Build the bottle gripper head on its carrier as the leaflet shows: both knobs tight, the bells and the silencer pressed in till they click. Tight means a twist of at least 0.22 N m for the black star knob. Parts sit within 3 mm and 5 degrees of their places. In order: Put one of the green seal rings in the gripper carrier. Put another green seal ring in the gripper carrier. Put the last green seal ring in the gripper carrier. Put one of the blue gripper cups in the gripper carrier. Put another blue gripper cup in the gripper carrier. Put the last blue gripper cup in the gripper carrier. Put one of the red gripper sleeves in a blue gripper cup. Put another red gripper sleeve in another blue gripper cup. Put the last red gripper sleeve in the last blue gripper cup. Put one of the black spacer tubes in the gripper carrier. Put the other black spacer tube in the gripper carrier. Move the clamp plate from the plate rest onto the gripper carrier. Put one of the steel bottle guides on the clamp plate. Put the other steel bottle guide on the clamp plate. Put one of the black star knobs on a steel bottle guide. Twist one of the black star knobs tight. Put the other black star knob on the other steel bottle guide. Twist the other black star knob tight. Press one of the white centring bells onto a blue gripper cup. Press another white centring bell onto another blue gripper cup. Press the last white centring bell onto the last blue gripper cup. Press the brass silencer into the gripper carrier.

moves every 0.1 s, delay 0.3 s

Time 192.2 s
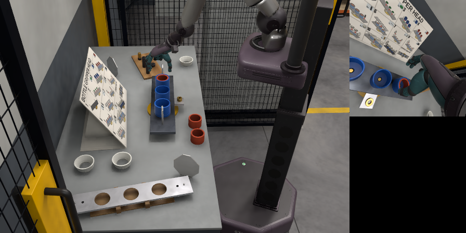C540 R484713585502600510401500516076t515502624i524592626m506592626r490540566l478539560e541578572

R499499497 B499497500
R499499498 B499498500
R499499499
R500499499 B500499500
hold
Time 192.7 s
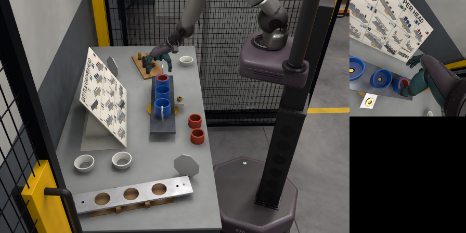C540 R484713585502600510401500516076t515502624i524592626m506592626r490540566l478539560e542579571

hold
hold
hold
R504500497500499500500
R508500494499497500500
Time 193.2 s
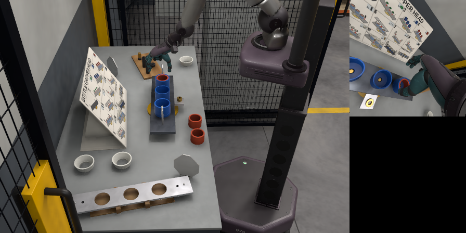C540 R484713585502600510401500516076t515502624i524592626m506592626r490540566l478539560e542579571

R513501488498495500500
R517501485498494500500
R522501480497492500500
R525500476497490500500
R528500473496489500500
R528500471496489500500
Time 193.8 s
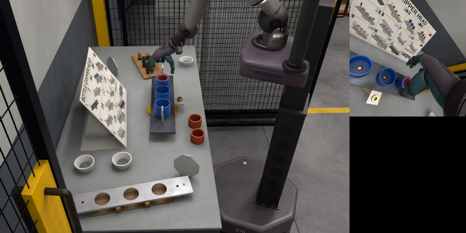C540 R488713580502600508401501511076t515502624i524592626m506592626r490540566l478539560e543578573

R528501470496489500500
R528502470496489500500
R528504470497489500500
R528505471497490500500
R528509473498491500500
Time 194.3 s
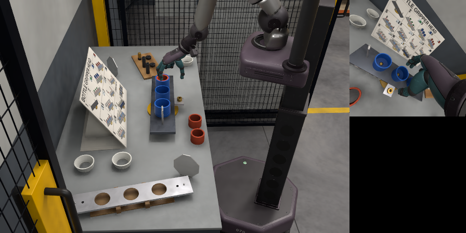C540 R499714568501600504400501495076t515502624i524592626m506592626r490540566l478539560e545576576

R528512475498492500500
R529516477498493500500
R529517478499494500500
R528520480499495500500
R527522482500495500500
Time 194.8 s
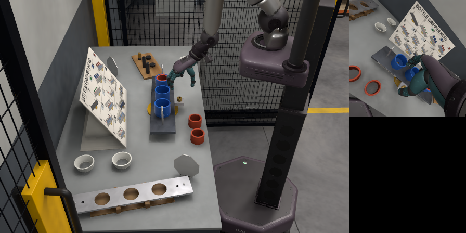C540 R510717556500600500402500481076t515502624i524592626m506592626r490540566l478539560e543578576

R524525485500495500500
R520527488
R513531491500498500500
R507533494
R503533497500499501500
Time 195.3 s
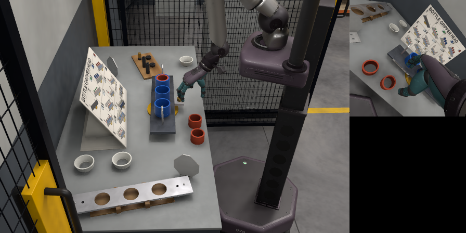C540 R521727548501600500404500473076t515502624i524592626m506592626r490540566l478539560e532588571

R502530499
R502525500
R503519500
R502511500
hold
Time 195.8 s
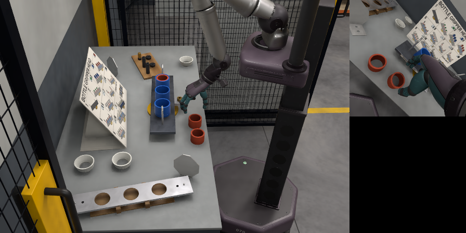C540 R523740546500600500404500472076t515502624i524592626m506592626r490540566l478539560e520606567

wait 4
R501500501
R501499502
hold
hold
hold
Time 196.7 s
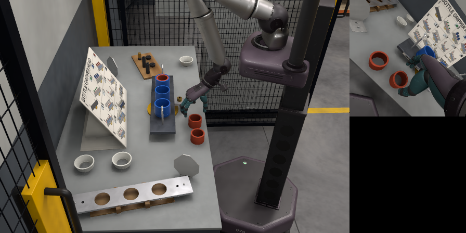C540 R524744546500600500404500472076t515502624i524592626m506592626r490540566l478539560e517612567

R502503500
R503506500
R503511501
R503514502
R502516502
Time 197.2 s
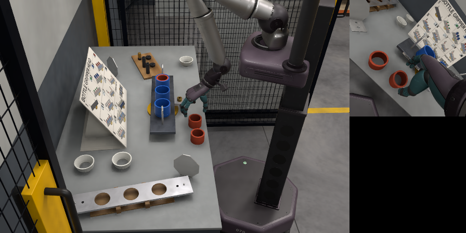C540 R524744546500600500404500472076t515502624i524592626m506592626r490540566l478539560e517612567

R502517502
R501514501
R501511501
hold
hold
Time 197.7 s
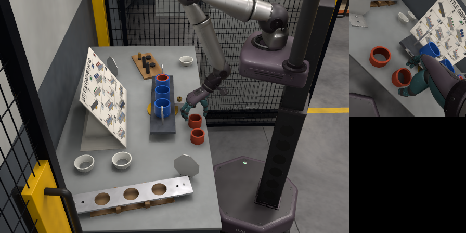C540 R524751547500600500404500472076t515502624i524592626m506592626r490540566l478539560e514619567

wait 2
Rt500504500i500496500m500495500
hold
Rt500504500i500496500m500495500
Rt500504500i500495500m500495500
Rt500504500m500495500
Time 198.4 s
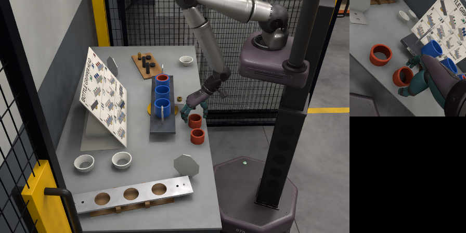C540 R524753547500600500404500472074t515502625i524591626m506591626r490540566l478539560e513623567

R501500500t500504500i500495500m500495500
Rt500504500i500495500m500494500
Rt500504500i500495500m500494500
Rt500504500i500495500m500499500
Rt500503500i500499500m500498499
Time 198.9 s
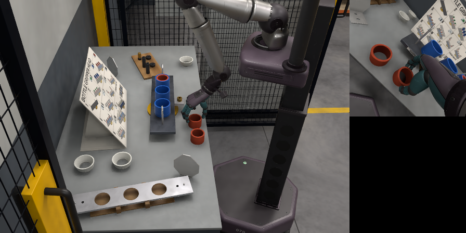C540 R524753547500600500404500472060t515509625i524584626m506582626r490540566l478539560e513623567

Rt501509499i499497499m500496498r500501498l501500498
Rt501515499i499494499m500493498r500500497
Rl501500497
Rt501515499i500492500m500491499r500500497l501500497
Rr500500497
Rl500500498
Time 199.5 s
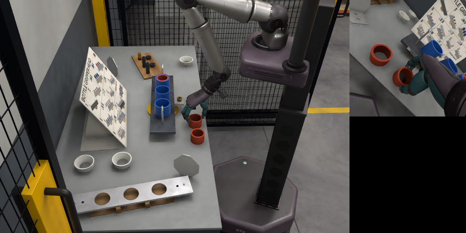C540 R524753546500600500404500472054t515511624i524581625m506579625r490540564l479539558e513623567

Rr500501497l500500498
hold
Rt500516498r500501497l500501498
hold
hold
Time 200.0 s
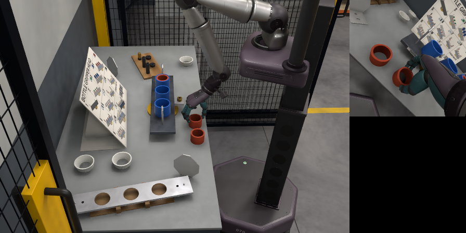C540 R524753546500600500404500472053t515511625i524580626m506579626r490541559l479539554e513623567

R502495501t501515498r500501498l500501499
R502489501
R501482501
R500476502i499493499r500501499l500501499
R499468503
R498462503
